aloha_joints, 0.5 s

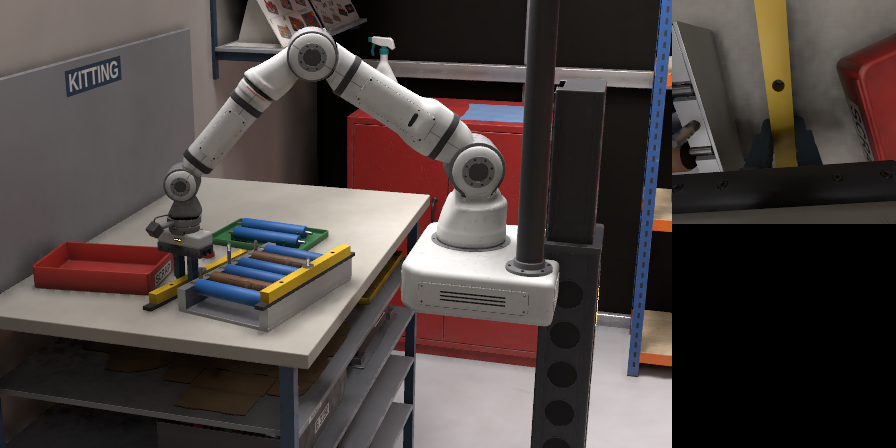R joints -18 50 90 1 40 -59, 628 189 16, 0 1 -100, 97 -24 0, 20. Torso joints 548. Base. Camera -233 2004 780, 27 -91 -30, -96 -28 0
[-0.320, 0.868, 1.574, 0.011, 0.693, -1.023, 0.18, 0.548, 0.000, 0.000, 0.000]

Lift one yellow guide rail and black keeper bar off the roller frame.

[-0.320, 0.875, 1.570, 0.007, 0.693, -1.018, 0.29, 0.548, 0.000, 0.000, 0.000]
